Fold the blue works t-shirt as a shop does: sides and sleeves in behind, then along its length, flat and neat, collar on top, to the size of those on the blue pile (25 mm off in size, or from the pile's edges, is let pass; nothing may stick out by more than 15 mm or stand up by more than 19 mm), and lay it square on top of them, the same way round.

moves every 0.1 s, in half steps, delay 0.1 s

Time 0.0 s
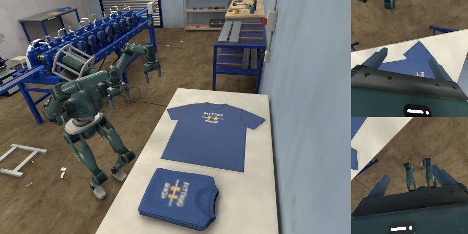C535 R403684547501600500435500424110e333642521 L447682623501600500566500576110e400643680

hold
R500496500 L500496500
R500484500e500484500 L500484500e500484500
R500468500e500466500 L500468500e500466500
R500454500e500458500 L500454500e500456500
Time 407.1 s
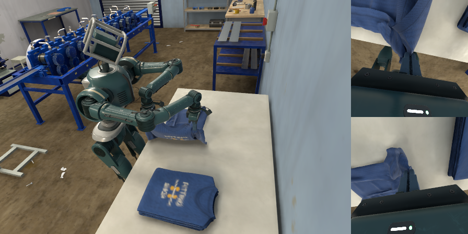C535 R513709508500600500473500404003e454655461 L446709527500600499472499404004e489644588

hold
hold
hold
R497508488502500499500 L495508486
R493518476504500499500 L492518474502500499500
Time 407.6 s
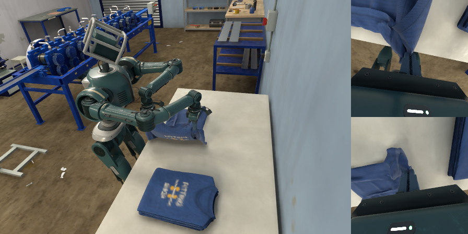C535 R513709508500600500473500404003e454655461 L446709527500600499472499404004e489644588

R491526465504500499500 L490526463
R490530461504500499500 L489530459502500499500
R489536459506500498500 L487534456503500501500
R488538457506500498500 L486536454503500501500
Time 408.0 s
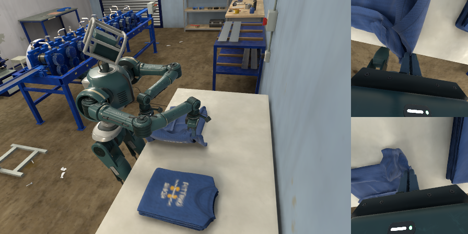C535 R511715500501600503473503404003e450658455 L444715518501600500472501404004e487647579

R488542455506500498500 L485540452502500499500
R488544457506500498500 L487544453503500498500
R488548457506500498500 L487548453
R488550457506500498500 L487548453502500499500
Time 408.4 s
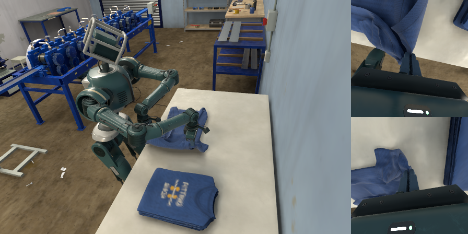C535 R509725490502600508473508404003e445663447 L441724508501600504472504404004e483653568

R489552459506500498500 L487550456502500499500
R491552462505500497500 L487552460502500499500
R492552464505500497500 L489552462502500499500
R492552467504500499500 L491550465
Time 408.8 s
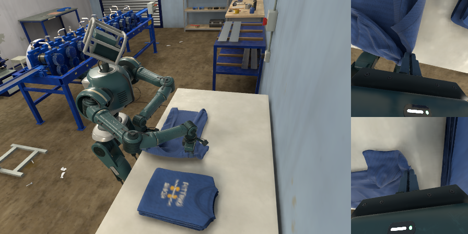C535 R506736481503599512474513404003e439668441 L438736498502600505472506404004e476660558

R493550471504500499500 L493546468502500499500e470538474
R493546476503500498500 L494544473e472550483
R494540477503500498500 L494540477e474552491
R496532483 L495532482e477546494
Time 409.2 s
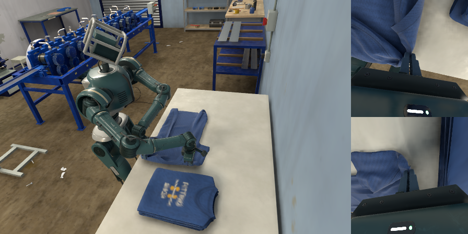C535 R505747475504599515474516405003e435673439 L437746492502600507472507404004e469669552

R499518491 L498518489501500497500e483530497
L499506498e493508497
L498500501500500500500
L500500500
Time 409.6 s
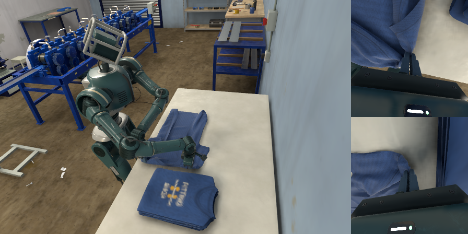C535 R504750473505599516474517405003e434675439 L436750490503600507472508404004e466675551

hold
R500500500
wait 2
R497500492500500500522 L497500492500500500521e493516500
R495500486 L497500488e486530500
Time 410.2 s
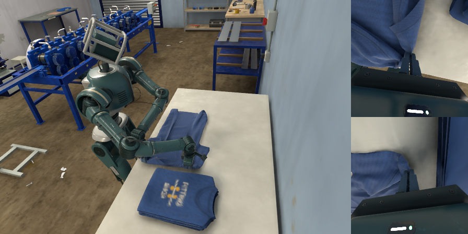C535 R504750473505599516474517405003e434675439 L436750490503600507472508404004e466675551

R498500489 L497500492e488522501
R501496497500500500511 L499496498500500500508
R500474500498502501500 L501478502496500501500
R498448501497504502505 L504458502494500502504
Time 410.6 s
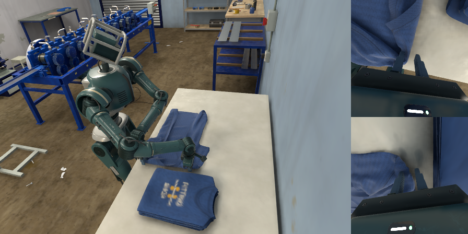C535 R504750471505599516474517405028e433675438 L436749488503600507472508404027e464679551

R496434498494508502500 L507448507492500503500
R495432496492512503506 L512444514492500503505
R493434486491518504500 L522444526
R489438476489522505506 L533446538497500502505
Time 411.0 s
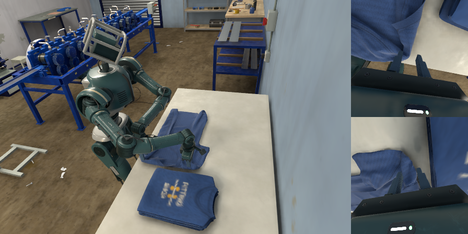C535 R503737471504599512468512406039e433669435 L437739490501600501472501404036e470675556

R484446465489524505500 L543452548
R482456459490526507505 L551460557498500501504
R482470459492526506500 L551470557
R485480464493522505500 L545478549
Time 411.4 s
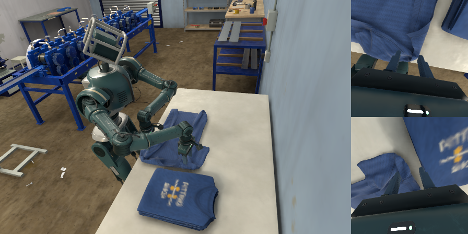C535 R500725464502600503451504413050e430662432 L446728500500600499472499404045e480670568

R490490478495512503500 L525490529
R497498492498504501500 L507498510
L500500500
hold
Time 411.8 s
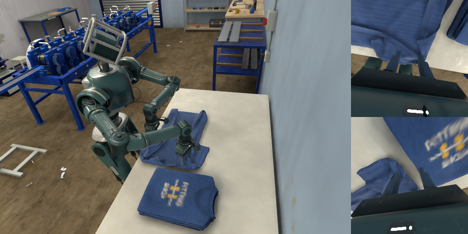C535 R498722459500600499442500419050e429660430 L452725507500600499472499404045e484668576

hold
hold
R501500502
hold
hold
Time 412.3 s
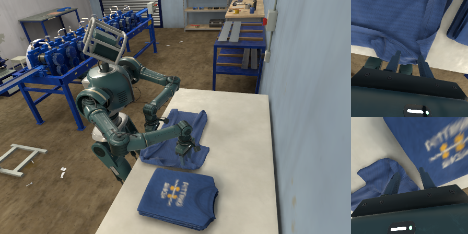C535 R498722459500600500442500419050e429661430 L452725507500600499472499404045e484668575

hold
B500501500
B500504500
B500510500
B500515500
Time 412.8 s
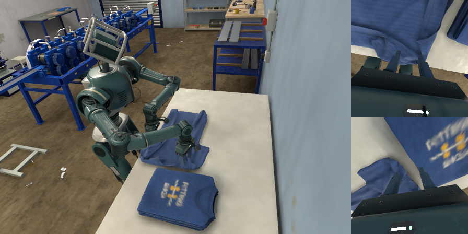C535 R498723460500600500442500419050e429661431 L453725508500600499472499404045e484668576

B500519500
B500523500
B500527500
B501531500
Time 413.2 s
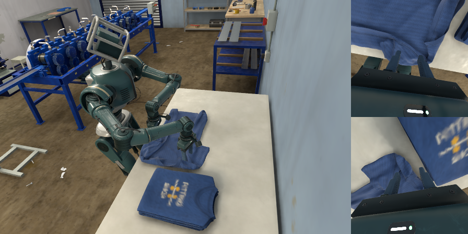C535 R501722469500600500442500419050e431661439 L455725517500600499472499404045e486668584

B501533500
B500535500
B500535500
B500536500
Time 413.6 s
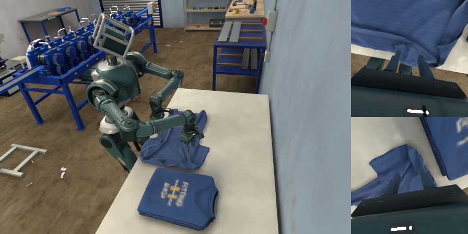C535 R505723483500600500442500419050e435661452 L459725531500600499472499404045e490668598

B500536500
B500536500
B501534500
B501531501
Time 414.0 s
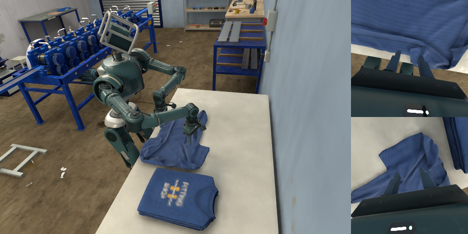C535 R509722499500600499442500419050e439661468 L464725547500600499472499404045e495668613

B500528501
B500525500
B500521499
B500516500
